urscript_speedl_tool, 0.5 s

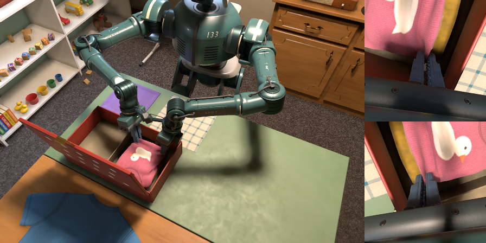R -182 884 600, 9 95 -30, -50 -22 -84, 5. L -77 886 546, -24 96 -13, 42 22 88, 6. Base. Camera 946, -1 79 61, 100 1 0

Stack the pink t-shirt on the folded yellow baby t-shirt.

speedl(in_tool([-0.003, -0.007, 0.009, 0.07, 0.00, 0.00]), a=5) # right
rq_move(244) # right
speedl(in_tool([-0.003, 0.007, 0.010, -0.05, 0.00, -0.01]), a=5) # left
rq_move(242) # left
set_base([0.000, 0.000, 0.000])
